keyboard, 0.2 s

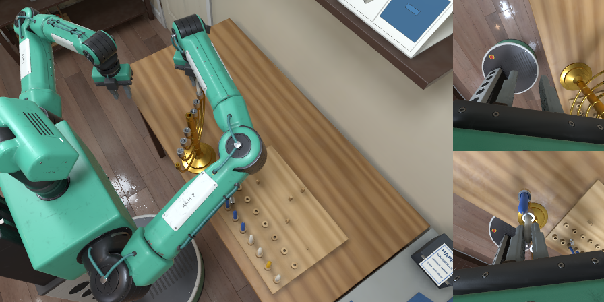R -119 824 701, 0 100 0, 97 0 -22, 11. L -374 864 689, 0 100 0, 100 0 4, 34. Base. Camera 1146, -3 88 48, 100 3 0

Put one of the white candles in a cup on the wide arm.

R> s1 x11
